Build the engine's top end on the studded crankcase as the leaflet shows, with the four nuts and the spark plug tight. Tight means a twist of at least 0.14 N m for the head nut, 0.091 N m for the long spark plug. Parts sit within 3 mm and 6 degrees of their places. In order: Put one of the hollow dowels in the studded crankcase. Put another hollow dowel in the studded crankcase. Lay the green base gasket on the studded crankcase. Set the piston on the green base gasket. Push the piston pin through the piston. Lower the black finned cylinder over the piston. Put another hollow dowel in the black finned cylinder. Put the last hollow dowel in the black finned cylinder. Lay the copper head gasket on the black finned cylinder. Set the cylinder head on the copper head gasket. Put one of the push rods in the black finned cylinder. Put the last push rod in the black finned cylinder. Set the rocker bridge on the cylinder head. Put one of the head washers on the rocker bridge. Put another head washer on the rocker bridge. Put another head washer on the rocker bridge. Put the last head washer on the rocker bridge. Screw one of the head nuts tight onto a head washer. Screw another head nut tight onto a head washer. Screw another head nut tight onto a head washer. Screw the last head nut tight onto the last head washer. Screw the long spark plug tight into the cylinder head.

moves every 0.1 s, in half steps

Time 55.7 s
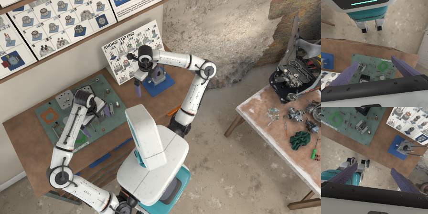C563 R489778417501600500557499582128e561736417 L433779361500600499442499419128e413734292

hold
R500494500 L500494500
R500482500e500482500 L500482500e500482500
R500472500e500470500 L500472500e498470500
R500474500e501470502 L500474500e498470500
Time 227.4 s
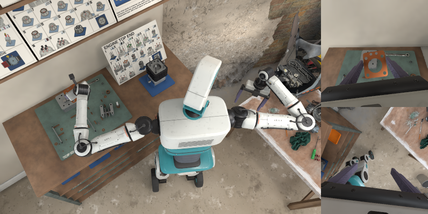C563 R640826416492598480592500461128e684772364 L376824436451576542569504572087e416789336

L591466556513504507500
L591464556513504507500
L591462558511504505500
L588460561510504502500
L588458561508504500500
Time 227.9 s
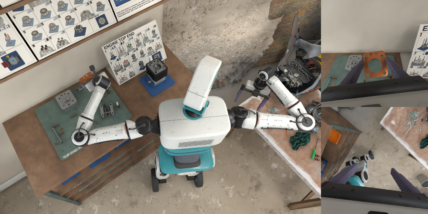C563 R640826416492598480592500461128e684772364 L400814452448568552571500571087e412784349

L590456560509504498500
L588456559509504498500
L586456561509504498500
L586458561507506496500e510456585
L586460559507506496500e514458582
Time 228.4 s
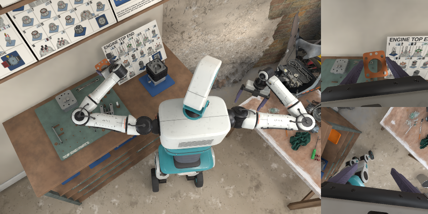C563 R640826416492598480592500461128e684772364 L425803468452565558573493568087e412774373

L587460555505506495500e522460584
L591466556500506492500e531456588
L591466558501506490500e540456586
L591466556499506489500e542460579
L593470550497506489500e549464576
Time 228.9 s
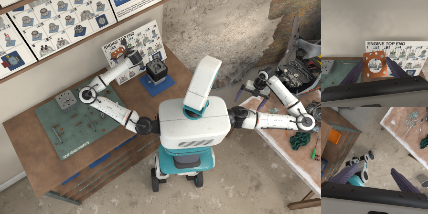C563 R640826416492598480592500461128e684772364 L449793484460568561576487564087e421762396

L597474547495508488500e556466574
L603480542488508489500e562466571
L608484538483508487500e573466572
L610494523478508488500e576472567
L608506505474508489500e574480558
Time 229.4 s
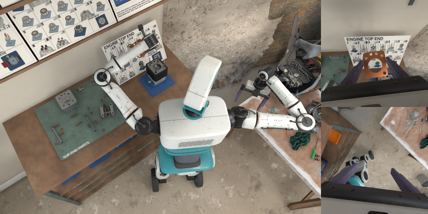C563 R640826416492598480592500461128e684772364 L478788494471580553578488561087e440753416

L597518483471508491500e565488545
L584526468470508495500e556482531
L564528467474506498500e545480518
L542524473480504497500e530490512
L524526485488504497500
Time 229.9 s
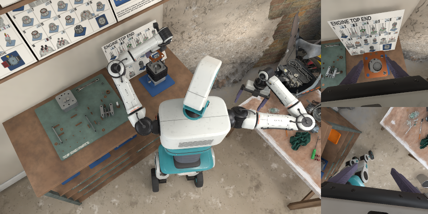C563 R640826416492598480592500461128e684772364 L498794487478592533581499558087e454749424

L512532495
L504526499
L502512500
hold
hold
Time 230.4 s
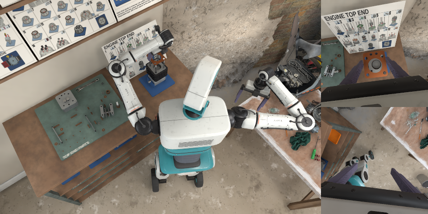C563 R640826416492598480592500461128e684773364 L500799486479593531582500557087e454751425

L500508500501498502500
L500516498
L502520499501500502500
L502522500
L500530500
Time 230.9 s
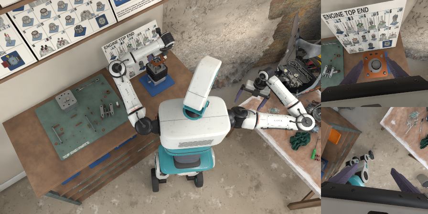C563 R640826416492598480592500461128e684773364 L500803486477592532582500558087e454752426

L498540500
L500550500
L502558499
L502554499
L500544500
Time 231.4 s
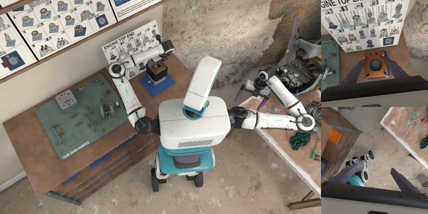C563 R640826416492598480592500461128e684773364 L500817486477592532581500558087e452758427

L500524500
hold
hold
L500500500
L500504500
L500508500
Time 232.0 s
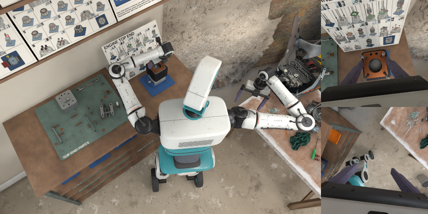C563 R640826416492598480592500461128e684773364 L500820486477592532582500558087e452760427

L500508500500498498500
L500508500
L500510500500500500500
L500510500
hold
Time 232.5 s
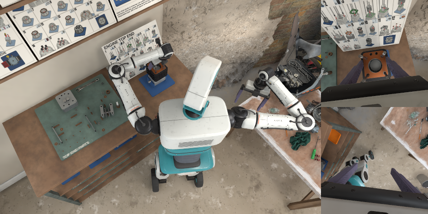C563 R640826416492598480592500461128e684772364 L500823486477592532581500558087e451761428

L500504500
hold
hold
L500500500500500500500
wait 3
L500500500500500500514
L500502500500500500509
hold
hold
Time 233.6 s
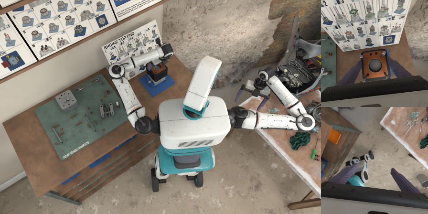C563 R640826416492598480592500461128e684772364 L501823486477592533581499558096e451761428

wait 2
L498496501
L498484501
L500474500
L502472499
L500478500
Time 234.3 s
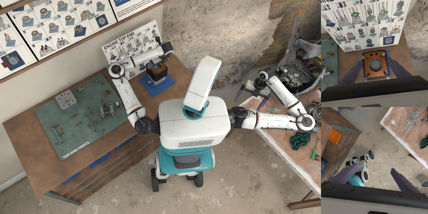C563 R640826416492598480592500461128e684773364 L500818486478592532581499558096e452759427

L500488500
hold
hold
L500472500
L500440500
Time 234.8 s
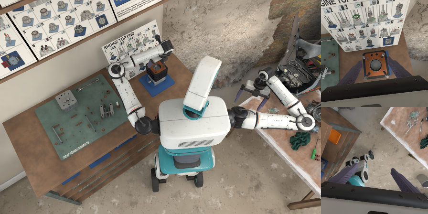C563 R640826416492598480592500461128e684773364 L500815486477592532581499558096e452758427

L500422500
L498420501
L498430501
L502448500e515464491
L502472500e510474492
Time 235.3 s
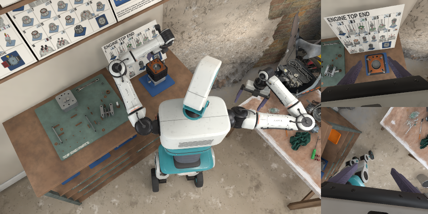C563 R640826416492598480592500461128e684772364 L500796486478592532581499558096e455749425

hold
hold
hold
B500500501
B500500511
